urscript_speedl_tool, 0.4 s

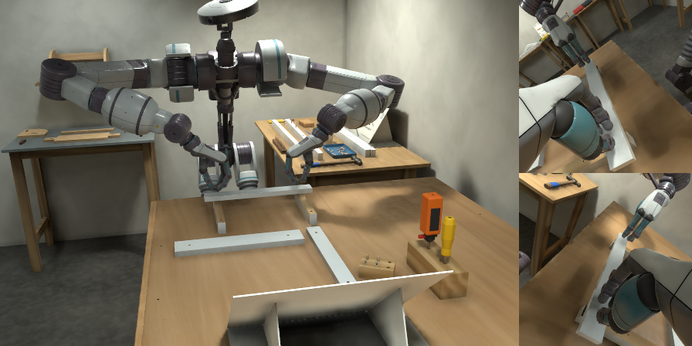R -180 599 1701, 0 100 0, 99 0 16, 8, tips 21 44 153, 30 72 155, 6 72 154. L 129 601 1749, 0 100 0, 99 0 16, 8, tips 21 -44 153, 30 -72 154, 6 -72 155. Base. Camera 1496, -1 31 95, 100 3 0

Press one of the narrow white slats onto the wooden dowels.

speedl(in_tool([0.000, 0.006, 0.017, 0.00, 0.00, 0.00]), a=5) # right
rq_move(237) # right
set_thumb([0.000, 0.000, 0.000]) # right
set_index([0.000, 0.000, 0.000]) # right
set_middle([0.000, 0.000, 0.000]) # right
speedl(in_tool([0.002, -0.004, 0.017, 0.00, 0.00, 0.00]), a=5) # left
rq_move(237) # left
set_thumb([0.000, 0.000, 0.000]) # left
set_index([0.000, 0.000, 0.000]) # left
set_middle([0.000, 0.000, 0.000]) # left
set_base([0.000, 0.000, 0.000])
